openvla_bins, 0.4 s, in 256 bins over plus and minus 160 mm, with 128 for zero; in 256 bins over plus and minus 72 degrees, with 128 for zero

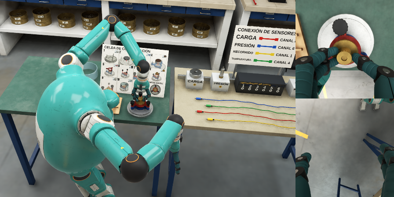R 100 274 1357, -5 75 66, -42 -61 67, 126, tips 0 -75 146, 12 74 147, -12 74 147. L -43 1 1769, -8 74 67, 98 16 -7, 23, tips 0 21 145, 12 -20 146, -12 -18 147. Base. Camera 1260, 4 -75 -66

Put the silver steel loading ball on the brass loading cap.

128 128 128 128 128 128 255 128 128 128 128 128 128 128 128 128 128 128 128 128 128 128 72 128 133 128 128 125 128 128 123 128 128 128 128
